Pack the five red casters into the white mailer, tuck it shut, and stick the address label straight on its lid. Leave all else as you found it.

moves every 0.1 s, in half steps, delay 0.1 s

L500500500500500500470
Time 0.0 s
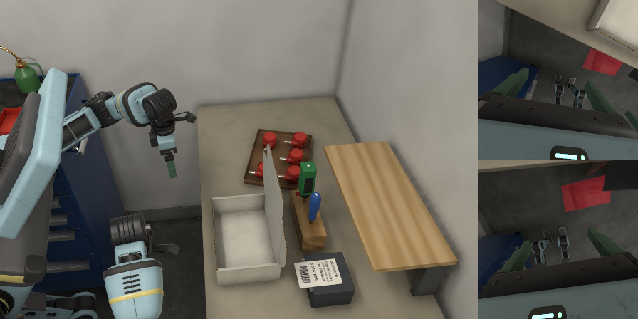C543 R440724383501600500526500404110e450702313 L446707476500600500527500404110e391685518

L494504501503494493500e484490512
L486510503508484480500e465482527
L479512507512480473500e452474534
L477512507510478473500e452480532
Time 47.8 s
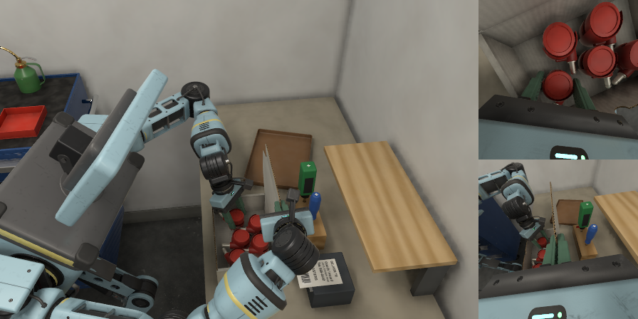C543 R524685413497541591598483510003e465699335 L498747451530594483450500414054e463689536

R481510498508500426500 L502456501
R481514498509500422500 L503420503500500500488
R481516498508500420500 L502404516497500495500
R483520498508500420500e461574472 L501410533491502490500
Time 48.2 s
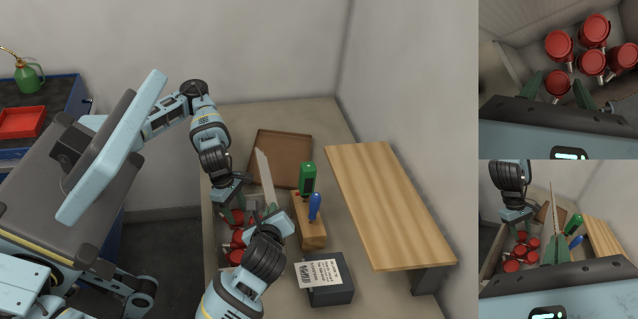C543 R519687413517532593576436508003e459713325 L498738452530594483450500414054e462685536

R485522497508500420500 L499428556485506481500
R487522499509500422500 L500442572481508472500
R492522500508498426500 L507448583478506468500
R496522499507498431500 L515452585479506470500
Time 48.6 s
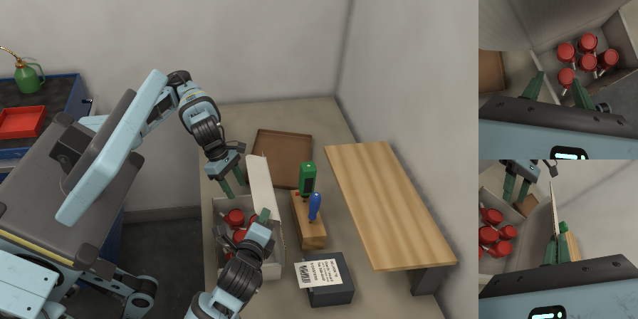C543 R516691412530511595528404503003e450730321 L498722463543586472447499416054e445684549

R500520500506500437500 L527456582482506475500
R502514500506500455500 L536460578485506479500
R504500501499500504500 L546464576487504480500
R504484501494500553500 L553468576488504482500
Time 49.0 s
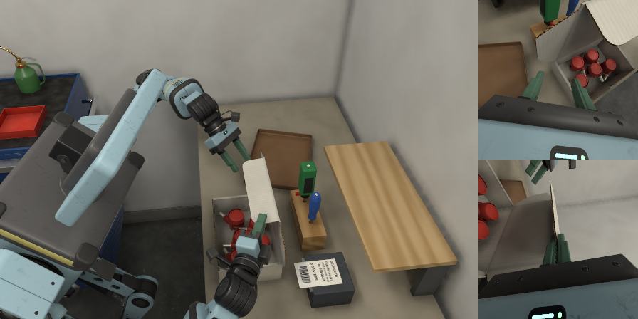C543 R515695412531494595487401498003e444741326 L502713479555573460443498418054e421689558

R506476501492500580500 L556470571488504482500e475510506
R510476500492500588500 L556474563490504482500e489508505
R515478501491500586500 L564486530491502486500e520500497
R515480503491500578533 L574502493493500489500
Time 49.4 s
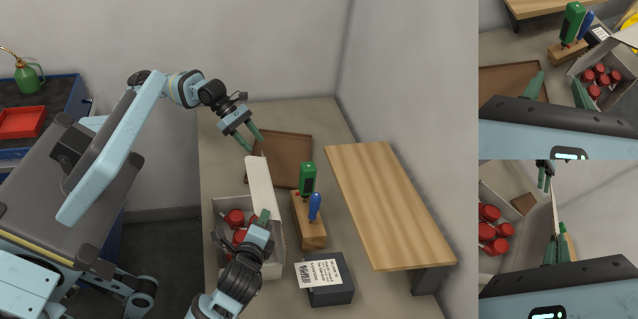C543 R516690412529515595536407504003e452727322 L514705496564560451440499420054e414690560

R511488502495502548500 L576516466496502493500
R503492493498502517500 L566520456497502495500
R490488467500500502500 L539512466497500497500
R484478438502500500519e482496457
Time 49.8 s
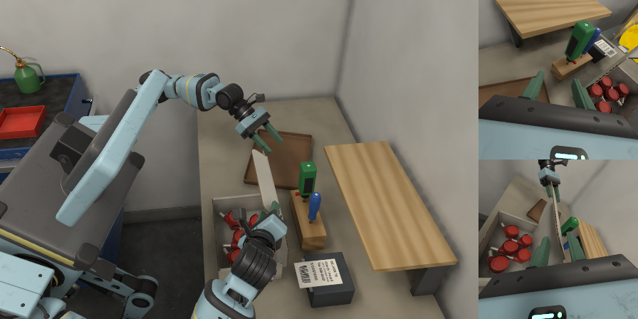C543 R518688413521529594568427507034e457717323 L528707493566554448439499421054e426689557

R492486428501508506500e478496450
R505500433502516516500e475500452
R522522435505528530500
R534536435508538541500
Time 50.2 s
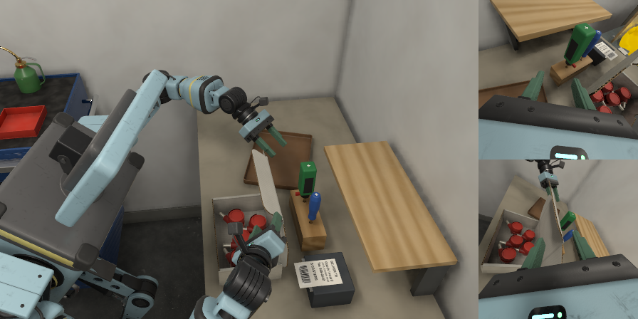C543 R517685399525529593572431502055e453716314 L531707490567553448439499421054e428689556

R538542434506544546500
R538540434506544546500
R539540438506544546500
R539542448508544545500
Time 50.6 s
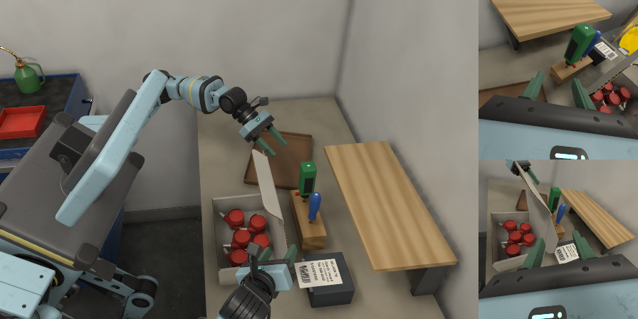C543 R525693384542535584587458474055e447717306 L531707490567553448439499421054e428689556

R548544479508540541500
R557548514504536536500
R554540539503528530500
R546532549503524524500
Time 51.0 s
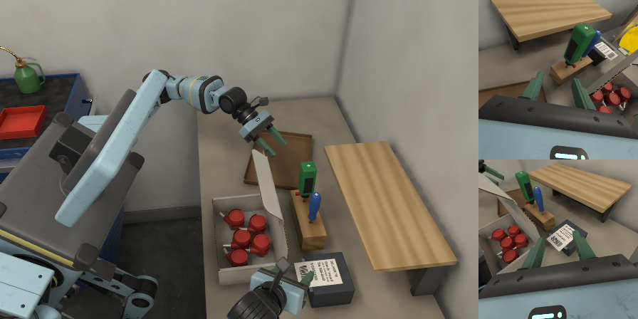C543 R535703379552546571584487447055e449715307 L531707490567553448439499421054e428689556

R532520540502516516500
R518510525500510510500
R509504510
hold
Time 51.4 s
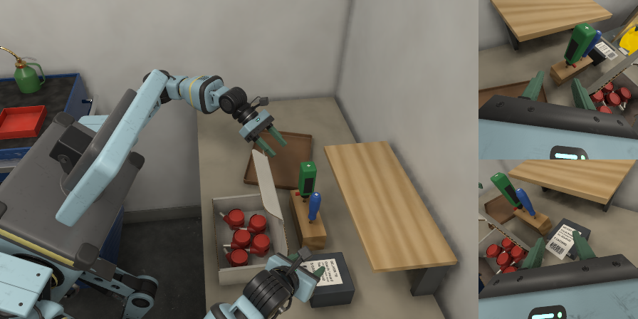C543 R542708387554552566578499437055e454713315 L531708490567553448439499421054e428689556

hold
hold
R479498497501504498500 L481500498501496496500
R459498493501510496500 L460500497501492494500
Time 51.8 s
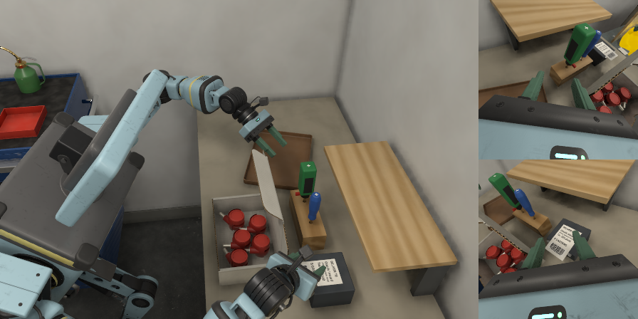C543 R543708388555553565577499436055e455713315 L531707490567553448439499421054e428689556

R453498492501514496500 L454500496499488496500
R460500497501516498500e479508470 L462500494500484498500
R464502504502518500500 L465504490500482500500
R461500511500516500500 L465504481500484502500
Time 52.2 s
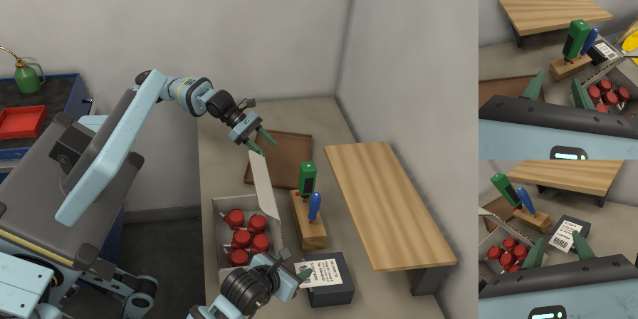C543 R534708386562551560570498429054e450717308 L523707489573551454446502416053e420690559

R460500522500508500500 L465504471498490500500
R464500533502498501500 L471504462498500500500
R476500536500480502500 L482504459500520502500
R484500539498462500500 L493502461502538501500
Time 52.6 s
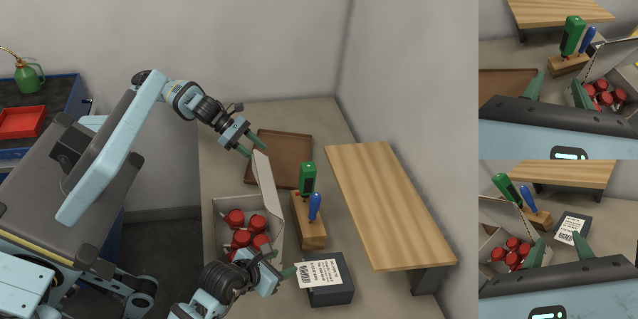C543 R526708389566550555565498424054e448718307 L516708485576550460453501412053e418690559

R494496536498452500500 L502496463502548500500
R500494537500448500500 L506494464502552500500
R502490536500446500500 L510490465500556500500
R501488541500442500500 L510488465500560500500
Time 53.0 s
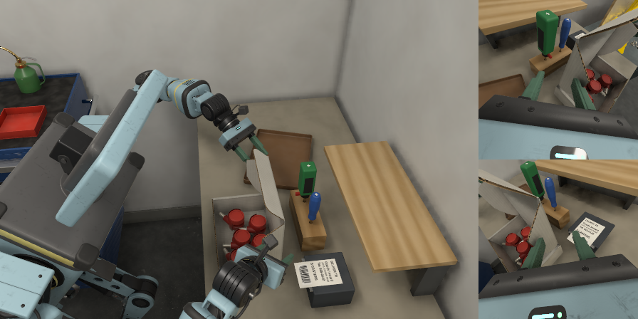C543 R524708395549552570583498444054e451716310 L515707478563552442431502428054e422689558

R501486541500438500500 L510488463500562500500
R497488542500438500500 L507488459500562500500
R493488543500438500500 L504488456500560500500
R479492534499448494490 L487494462503550493490
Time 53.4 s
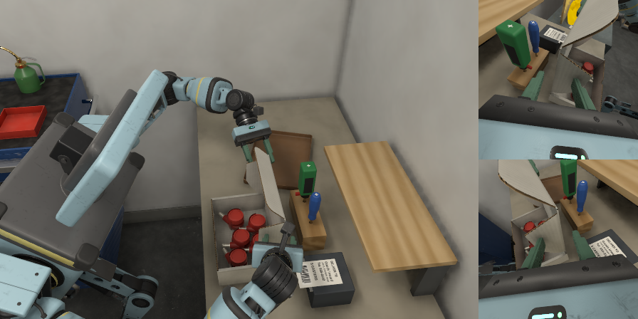C543 R524705404509552585600497491054e459710324 L517705469526553419404502471054e438689553

R456502514500468484500 L458502477504532483500
R442514497501486471488 L438512490504516472482
R439522494502492463500 L439522494506508462500
R443534495503492458500e460556442 L448534496507508457500e436494527
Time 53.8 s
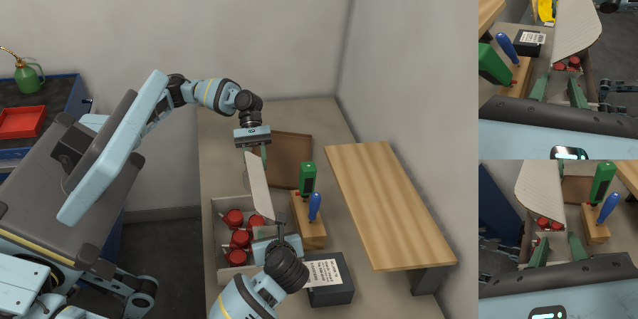C543 R516705408492553585597485518037e461711328 L510705464510553416401515497037e440689552

R448546496502492456500 L452546495507508457500
R450556495500492457500 L452552495509508457500
R454562498498492457500 L458556495509506457500
R463562500499494459500 L466556496509506459500
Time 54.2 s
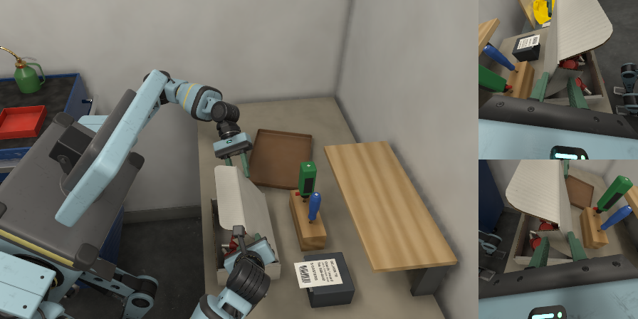C543 R505713406505551586586454523037e451723316 L499714463523552418411546504037e427690557

R474558502500494465500 L475554498508506465500
R484546502498496474500 L480540513506504474500
R492526502 L488522544
R499510502500500498500 L502496553503496505463
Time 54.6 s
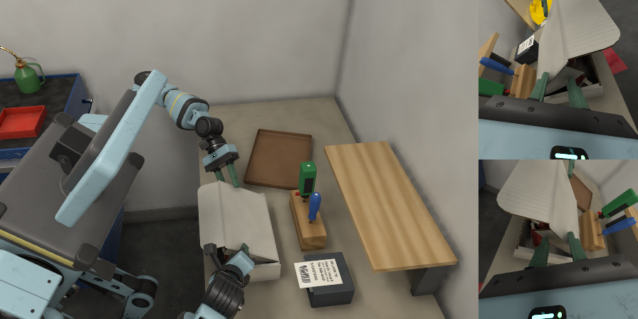C543 R498724406515548586569432526037e442733310 L492724463533549419427568511037e417691559

L524470525509490522500
L539452493514484534500
L542456470518480541500
L540470450521478545500
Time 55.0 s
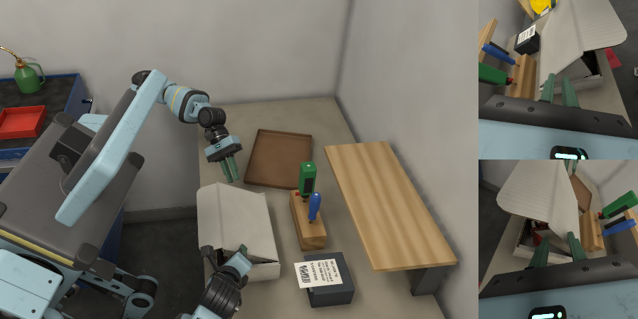C543 R498725406516548586568431526037e441734310 L496719469531558425418557510007e419690559

L537486428521476546500
L534498408521474546500
L529506405519476547500
L524510410519476547500
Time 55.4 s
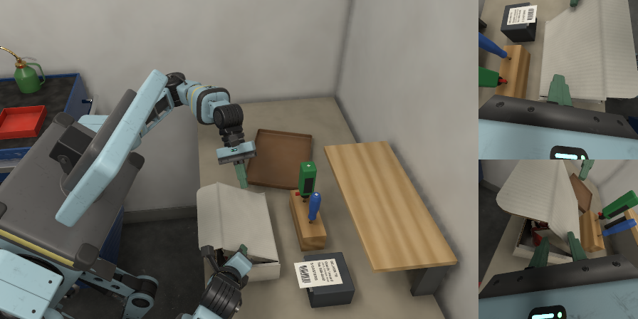C543 R498725406516548586568431526037e441734310 L504716454520577440403525501000e447687548

R504504481 L510524430517482537500
R508504447 L492540457508490517500
R499484441498512509464 L485540479
R474450469495532524500
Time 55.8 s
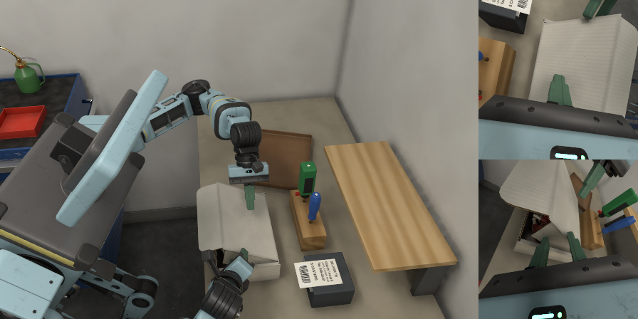C543 R498725403516548586568431526036e439733308 L507719440505587450401500490000e465685533

R456430498496544534500
R452434515496548538500 L498502499
R454446525496550538500e539458518
R456468547494550538500e554464545
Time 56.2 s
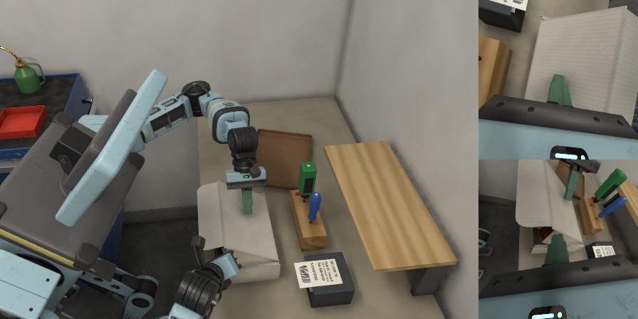C543 R492715398526554580583445509000e441725302 L505723438506587450401500489000e465686533

R459492573495550540500
R460506591495554542500
R457512598496558544500
R456512601496558544500
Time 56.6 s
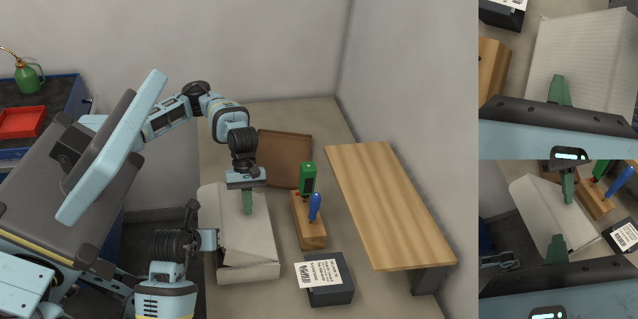C543 R481710413537568563593475472000e454718317 L505723438506586450401501489000e465686533

R453510599495556542500e550448634
R463506572497542531500e531446591
R485504532499520515500
R497502505
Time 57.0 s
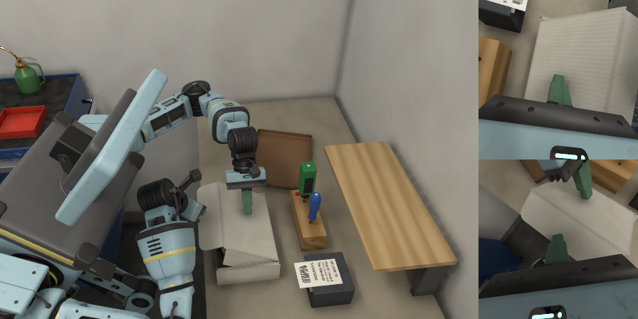C543 R473712432537580547581497441000e465707343 L505723438506586450401501489000e465686533

R500500498
R500500498500500500500
R502508500
R504520501500502500500
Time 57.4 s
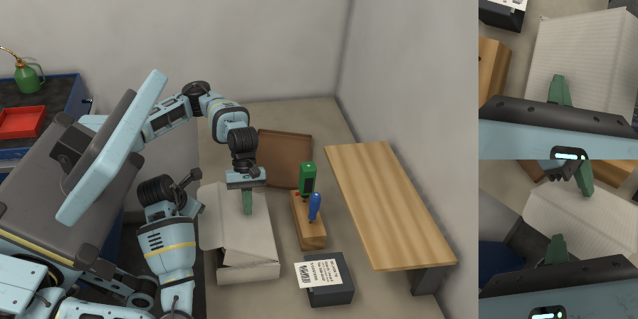C543 R472712433537582545578500437000e465707344 L505723438506586450401501489000e465686533

R509526502
R513526501500502500500
R516524500
R523524501
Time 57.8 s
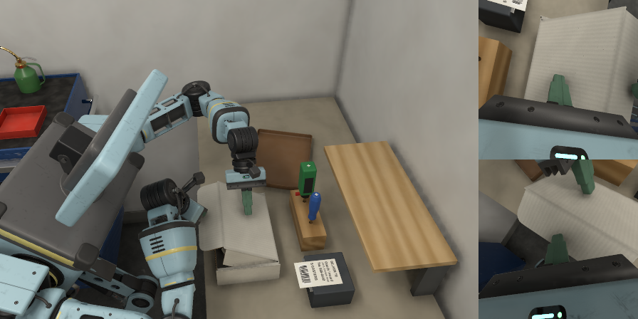C543 R473717434537582544577500436000e464710343 L505723438506586450401501489000e465686533

R525522502
R527520502
R527516502
R529512501
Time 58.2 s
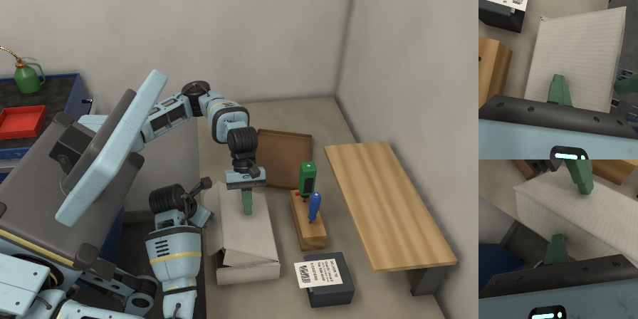C543 R478721434537582544577500436000e463712342 L505723438506586450401501489000e465686533

R529508500
R527508500
R518518500 L496510499500502502500
R504536499 L490522500500504502500
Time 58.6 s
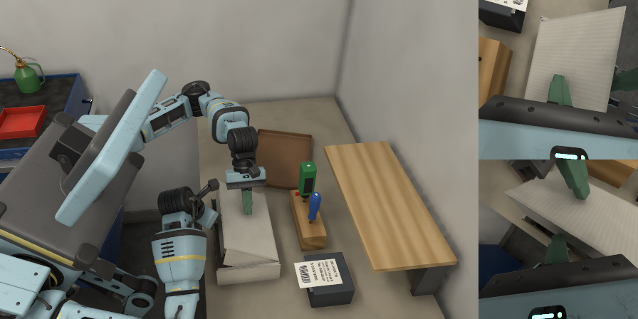C543 R482723435537582544577500436000e463713342 L505723438507586450401501489000e465686533

R496544499 L486530501500504502500e495502505
R496540499 L486534501e494504508
R483526498 L488530501
R460510495500502498530 L490524502
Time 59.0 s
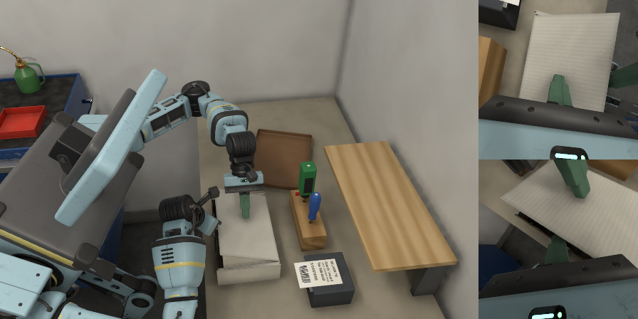C543 R481731435537582544577500436000e461718340 L503727438505586449400501491000e464686534

R460486470499500496500 L490528502
R482466432498496490500 L492534502
R500458403495494487500e488472412 L496534499
R508456393495494487500 L498532499
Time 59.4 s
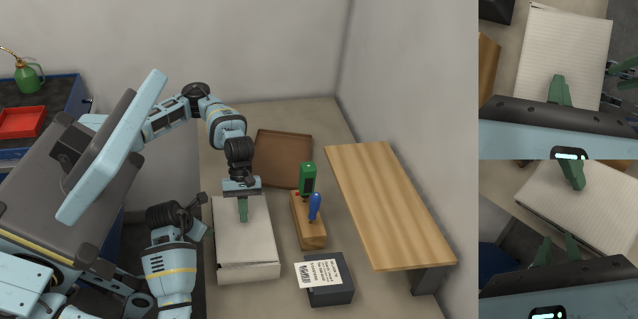C543 R475731430538581544577498436026e460719334 L502731438505586449400500491000e464688534

R519460395491490478500 L498522499
R534468398486484464500
R549476400481480455500 L498502500
R558478403480478451500 L496476501
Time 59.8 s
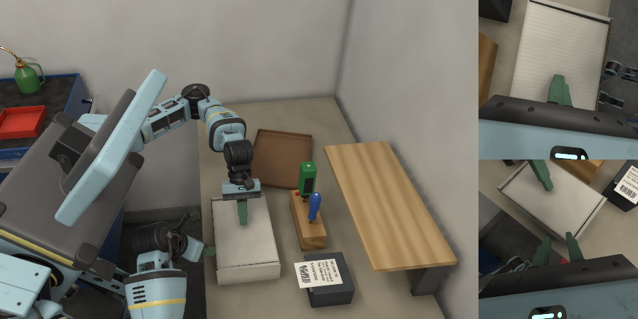C543 R479721405550575542580478444030e453713312 L502735438506586449400501491000e464690535

R568482410480478447500 L499454513
R576484421477476444500 L504448534
R583492444476474442500e438502447 L509462549
R590500471479476443500 L512476553
